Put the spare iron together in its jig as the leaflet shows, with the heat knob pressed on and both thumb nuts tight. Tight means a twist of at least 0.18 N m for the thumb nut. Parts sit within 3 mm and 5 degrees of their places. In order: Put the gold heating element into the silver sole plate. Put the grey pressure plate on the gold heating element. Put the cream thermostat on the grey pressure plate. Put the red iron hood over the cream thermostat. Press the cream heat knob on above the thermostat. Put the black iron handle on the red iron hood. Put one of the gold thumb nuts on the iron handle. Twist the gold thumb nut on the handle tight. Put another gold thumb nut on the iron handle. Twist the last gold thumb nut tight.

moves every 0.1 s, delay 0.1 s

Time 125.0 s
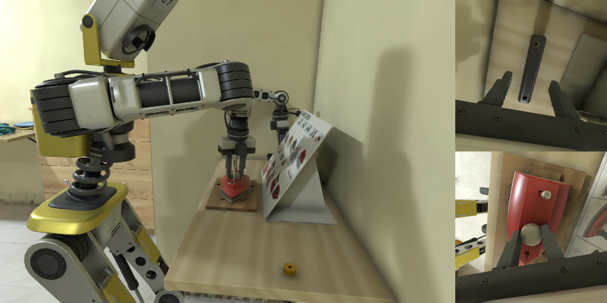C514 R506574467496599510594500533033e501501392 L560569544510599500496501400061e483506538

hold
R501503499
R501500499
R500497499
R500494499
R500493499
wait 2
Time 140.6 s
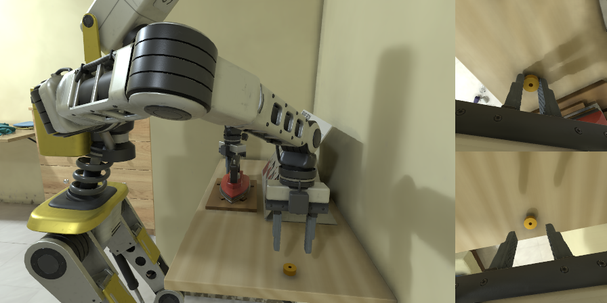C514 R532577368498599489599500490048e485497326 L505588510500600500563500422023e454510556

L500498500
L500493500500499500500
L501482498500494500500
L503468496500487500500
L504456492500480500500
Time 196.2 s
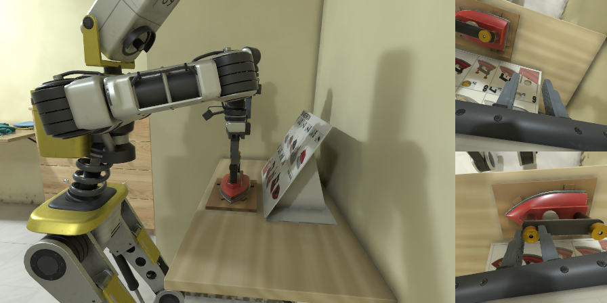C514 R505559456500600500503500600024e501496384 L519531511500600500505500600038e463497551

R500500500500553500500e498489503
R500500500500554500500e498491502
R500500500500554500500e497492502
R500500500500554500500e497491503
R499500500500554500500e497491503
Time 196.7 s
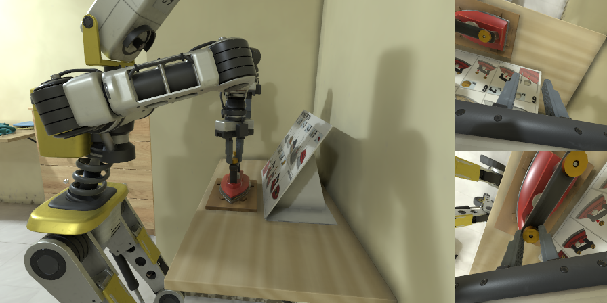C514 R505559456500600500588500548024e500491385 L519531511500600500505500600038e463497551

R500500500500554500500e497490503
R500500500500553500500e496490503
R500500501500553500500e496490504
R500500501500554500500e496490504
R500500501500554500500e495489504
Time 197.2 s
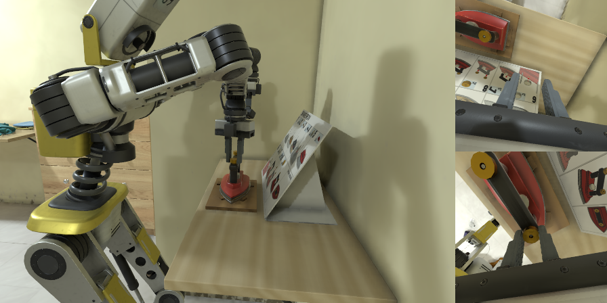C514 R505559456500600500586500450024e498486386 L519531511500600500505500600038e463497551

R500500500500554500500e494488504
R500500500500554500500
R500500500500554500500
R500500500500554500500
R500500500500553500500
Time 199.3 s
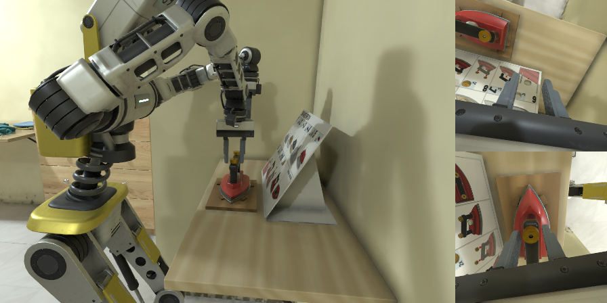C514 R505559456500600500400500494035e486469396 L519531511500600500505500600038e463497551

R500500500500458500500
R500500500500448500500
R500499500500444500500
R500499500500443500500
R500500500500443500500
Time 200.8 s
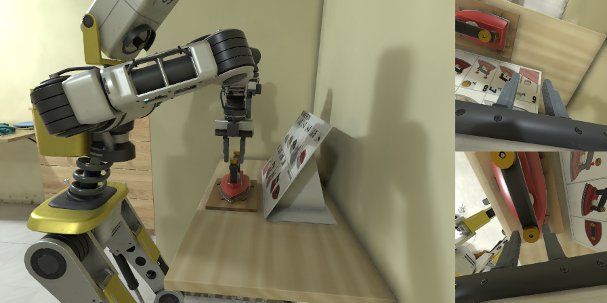C514 R505559456500600500600500492035e499489385 L519531511500600500505500600038e463497551

R500500500500443500500
R500500500500443500500
R500500500500443500500e501506499
R500500500500443500500e501505499
R500500500500443500500
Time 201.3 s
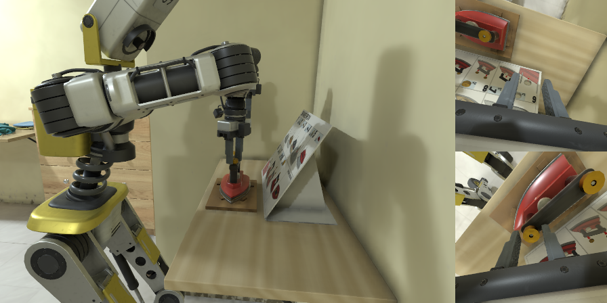C514 R505559456500600500552500585035e501494384 L519531511500600500505500600038e463497551

R500500500500443500500
R500500499499443500500
R500499499499446500500
R500500500500452500500
R500500500500466500500
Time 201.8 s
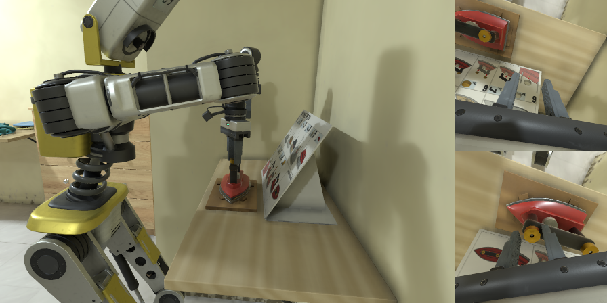C514 R505558455501600500449501586035e502498384 L519531511500600500505500600038e463497551

R500500500500484500500
hold
hold
R500500500500501500482
hold
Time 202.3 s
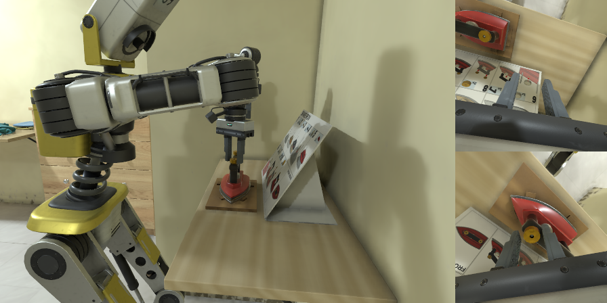C514 R505558455500600500425500566035e502499383 L519531511500600500505500600038e463497551

hold
hold
R500500500500503500500
R500500500500517500504
R500500500500533500500
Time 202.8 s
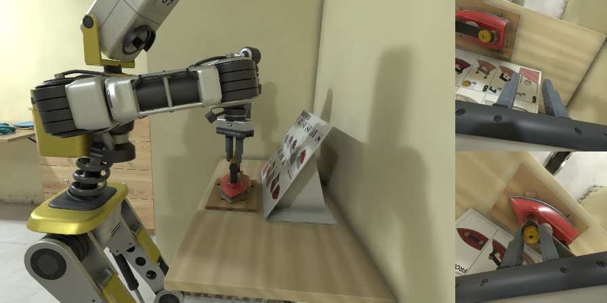C514 R505558456500600500429500571024e502499383 L519531511500600500505500600038e463497551

R501500500500545500500e498492502
R501500500500551500500
R501500500500553500500
R500500500500554500500
R500500500500554500500
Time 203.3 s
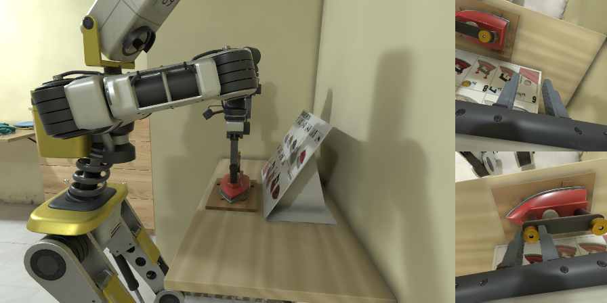C514 R505558456500600500512500599024e501496384 L519531511500600500505500600038e463497551

R500500500500554500500
R500500499500554500500
R500501499500553500500
R500500499500553500500e497488502
R500500499499554500500
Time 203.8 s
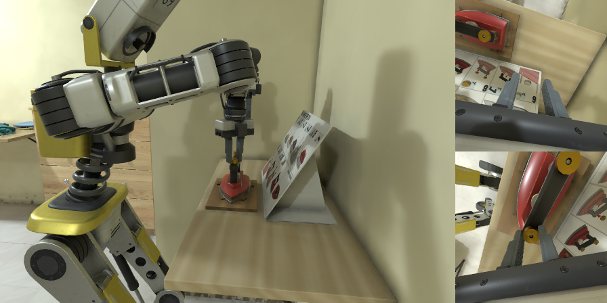C514 R505559456500600500591500541024e500492385 L519531511500600500505500600038e463497551

R500500499499554500500
R499500499500554500500
R499500499500554500500
R499501499500554501500
R499500499500554501500e494487504
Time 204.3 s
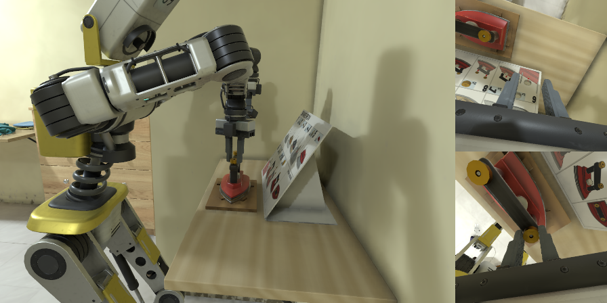C514 R505559456500600500581500442024e498486386 L519531511500600500505500600038e463497551

R499500499500553501500
R499500499500553500500
R499500499500554500500
R498500499500554501500
R498500500500553501500
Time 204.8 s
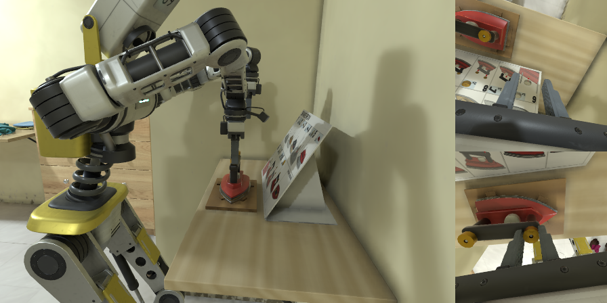C514 R505559456500600501492501400024e495479388 L519531511500600500505500600038e463497551

R499500500500553500500
R499501500500554500500
R499501500500554500500
R499501500500553500500
R499501500500548500500
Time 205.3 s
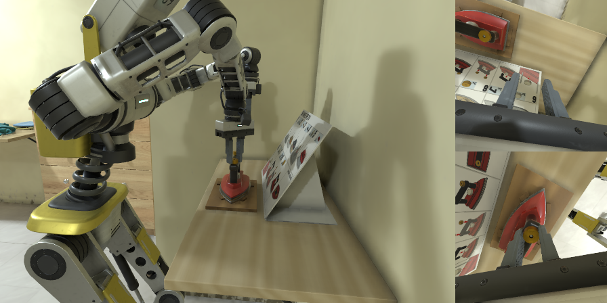C514 R505559455501600501410501456024e490472392 L519531511500600500505500600038e463497551

R499501501500540500500
R499501501500523501500
hold
R500500501500501500500
R500500501500500500500
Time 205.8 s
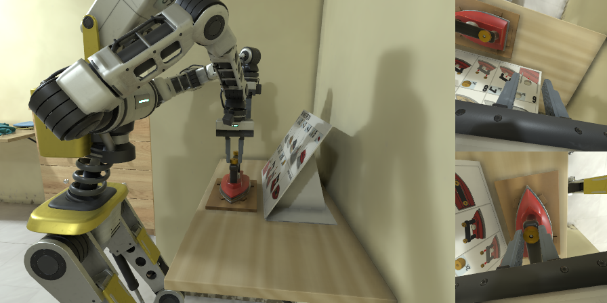C514 R505559455500600500400500503024e486468396 L519531511500600500505500600038e463497551

R500500501500499500514
R500500501500499500511
R500500500
hold
R500500500500497500500
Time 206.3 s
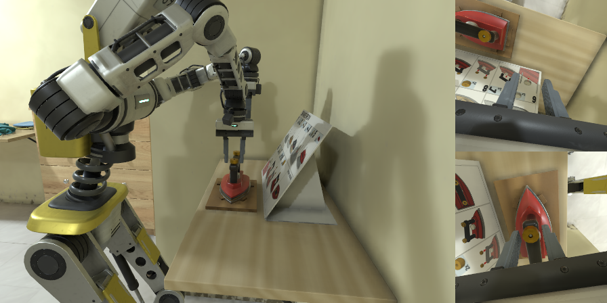C514 R505559456500600500400500503035e486468396 L519531511500600500505500600038e463497551

R500500500500482500500
R500500500500464500500
R500500500500452500500
R500500500500446500500
R500501500500443500500
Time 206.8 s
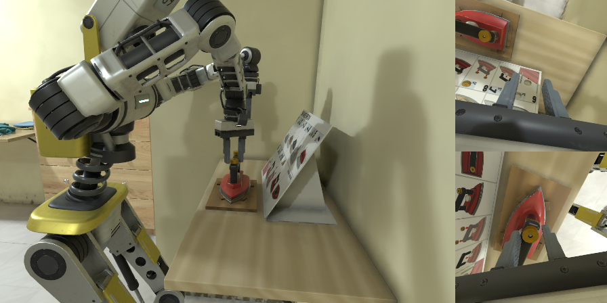C514 R505559455500600500415500447035e489472393 L519531511500600500505500600038e463497551

R501501500500443500500
R501500500500443500500
R500500501500443500500e507511495
R500500501500443500500
R500500500500443500500
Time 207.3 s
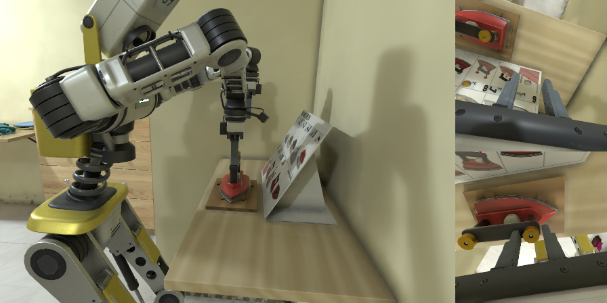C514 R505559456500600500509500400035e495480389 L519531511500600500505500600038e463497551

R500500500500443500500
R500500500500443500500
R500500500500443500500
R500501500500443500500
R500501500500443500500
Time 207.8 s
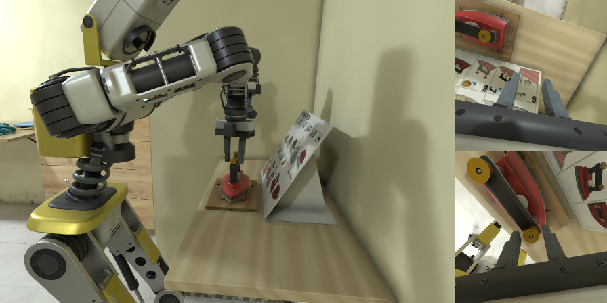C514 R505559456500600500593500463035e498487386 L519531511500600500505500600038e463497551

R500500500500443500500e503508497
R500500500500443500500e502507498
R500500500500443500500e502508498
R500501500500443500500e503509498
R500500500500443500500e503509498
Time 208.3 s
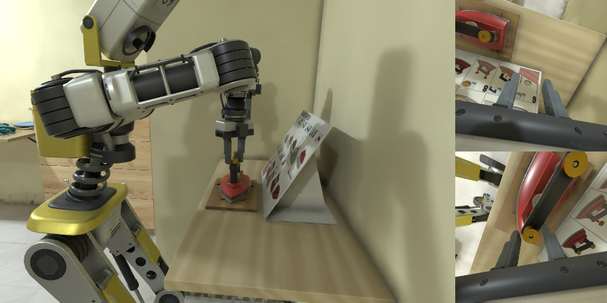C514 R505559456500600500575500566035e500492385 L519531511500600500505500600038e463497551

R500500500500443500500e502508499
R499500500500443500500e502508499
R500500500500443500500e502507499
R500501500500444500500
R500501500500449500500
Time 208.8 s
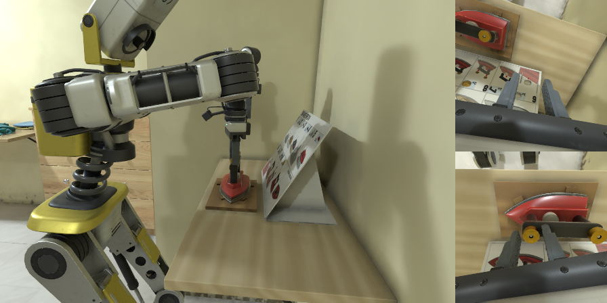C514 R505559456500600500476500597035e501497384 L519531511500600500505500600038e463497551

R499500500500457500500
R500499500500475500500
R500500500499492500500
hold
R500500500500500500500
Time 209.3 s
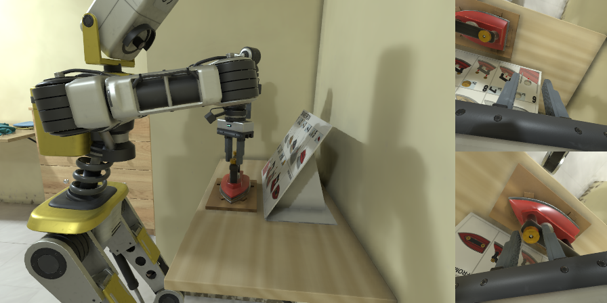C514 R505559456500600500431500572035e502499384 L519531511500600500505500600038e462497551

hold
R500500500500500500483
hold
hold
hold
R500500500500503500493
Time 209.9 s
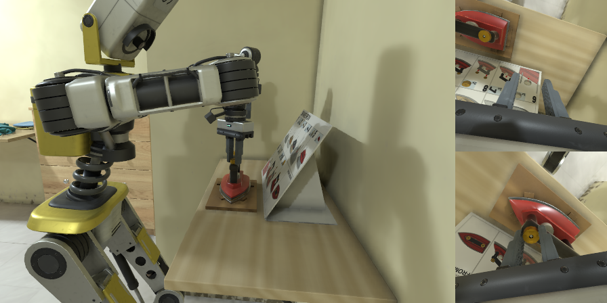C514 R505559456500600500431500572024e502499384 L519531511500600500505500600038e463497551

R500500501500517500504
R500500501500533500500
R500500501500545500500
R500500501500551500500
R500500501500553500500e498491501
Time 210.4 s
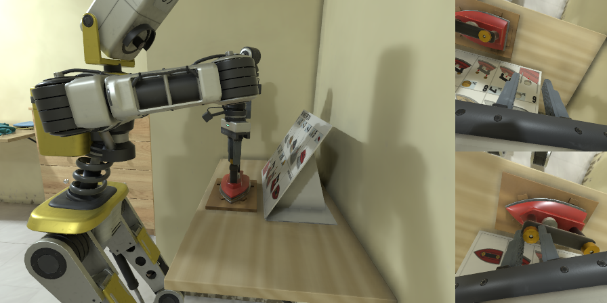C514 R505559456500600500469500595024e502498384 L519531511500600500505500600038e463497551

R500500501500553500500
R500500501500553500500
R500500501500553500500
R501500501500554500500
R501501501500554500500
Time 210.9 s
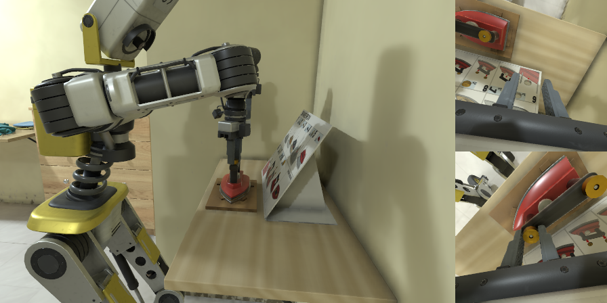C514 R505559456500600500565500576024e501494385 L519531511500600500505500600038e463497551

R501500500500553500500e496489502
R501500500500553500500
R500500500500554500500
R500500500500554500500
R500500501500554500500
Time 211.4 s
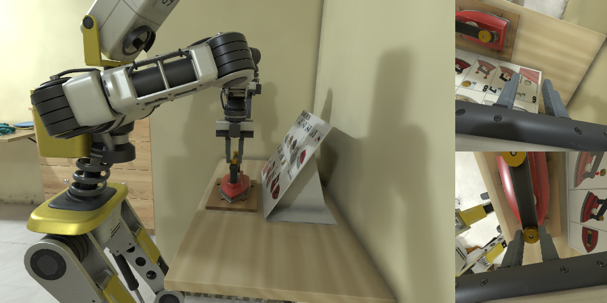C514 R505559456500600500599500483024e499489386 L519531511500600500505500600038e463497551

R500501501500553500500
R500501500500548500500
R500501500500542500500
R499500500500538500500
R499500500500534500500
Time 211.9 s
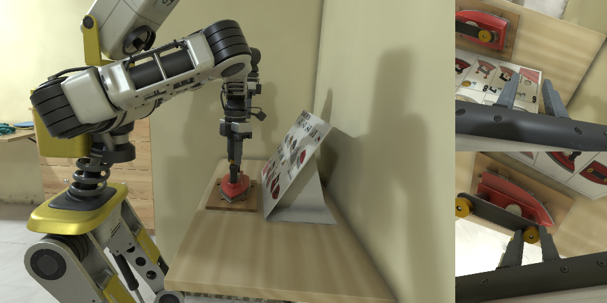C514 R505559456500600500546500411025e497484387 L519531511500600500505500600038e463497551

R500500501500532500500e495490506
R500500501500532500500
R500500501500533500500
R500500501500533500500
R500500501500533500500
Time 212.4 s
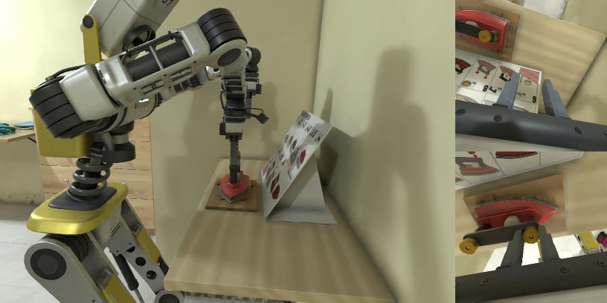C514 R505559456500600500485500401025e494479389 L519531511500600500505500600038e463497551

R500500501500532500500
R500500501500532500500
R501500501500530500500
R501500501500518500500
hold
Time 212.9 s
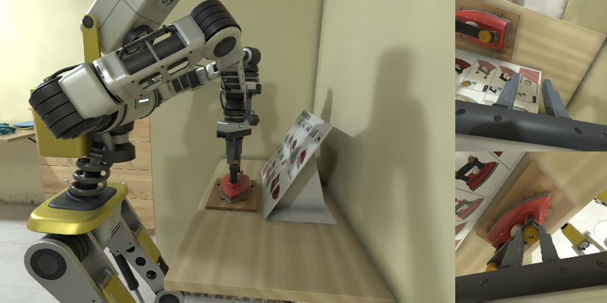C514 R505559456500600500431500427024e492475392 L519531511500600500505500600038e463497551

R501500501501502500500
R501500501501502500504
hold
R501500501500501500514
hold
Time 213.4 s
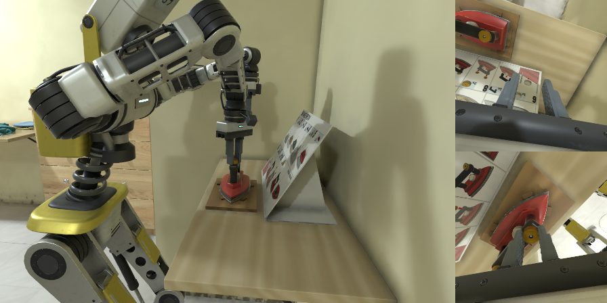C514 R505559456500600500428500431023e491475392 L519531511500600500505500600038e463497551

hold
hold
R500499499
R500494499
R499488497
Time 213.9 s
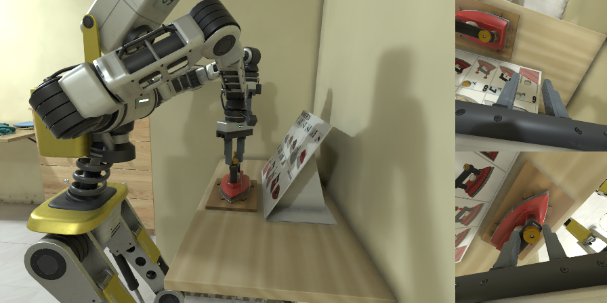C514 R505559456500600500427500431037e492475392 L519531511500600500505500600038e463497551

R496479490
R492471481
R488470471
R486474465
R486479467
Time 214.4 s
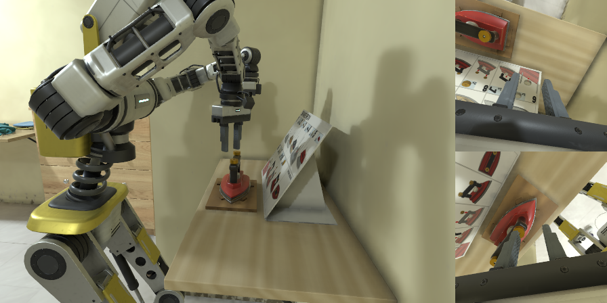C514 R501546446500600500427500431037e488467382 L519531511500600500505500600038e463497551

R488484473
R493490482
R497494489
R498497495
hold
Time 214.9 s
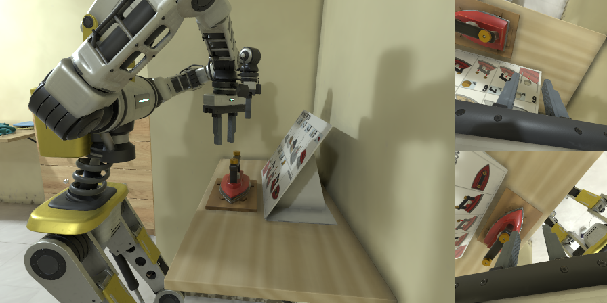C514 R497539434500600500427500431037e484461368 L519531511500600500505500600038e463497551

hold
hold
hold
hold
hold
